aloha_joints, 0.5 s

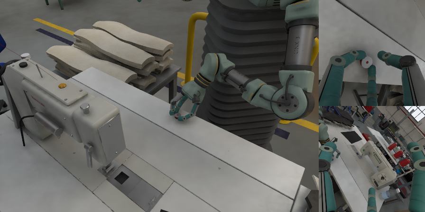R joints 30 46 -15 125 -91 66 -152, 427 -104 419, 21 97 -16, 96 -17 22, 142, tips 0 -82 147, 71 41 147, -71 41 147. L joints 6 39 -53 126 24 -102 -73, 379 224 23, 59 14 -80, 77 19 60, 29, tips 0 22 147, 20 -11 147, -20 -11 147. Torso joints 423. Camera 510 860 623, -8 -75 -65, -99 12 -2
[0.110, 0.689, -0.926, 2.194, 0.420, -1.783, -1.278, 0.20, 0.000, 0.022, 0.147, 0.020, -0.011, 0.147, -0.020, -0.011, 0.147, 0.525, 0.797, -0.258, 2.186, -1.584, 1.150, -2.652, 1.00, 0.000, -0.082, 0.147, 0.071, 0.041, 0.147, -0.071, 0.041, 0.147, 0.423]

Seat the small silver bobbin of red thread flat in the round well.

[0.116, 0.686, -0.884, 2.271, 0.501, -1.888, -1.272, 0.20, 0.000, 0.023, 0.147, 0.019, -0.011, 0.147, -0.018, -0.012, 0.146, 0.525, 0.797, -0.258, 2.186, -1.584, 1.150, -2.652, 1.00, 0.000, -0.082, 0.147, 0.071, 0.041, 0.147, -0.071, 0.041, 0.147, 0.423]
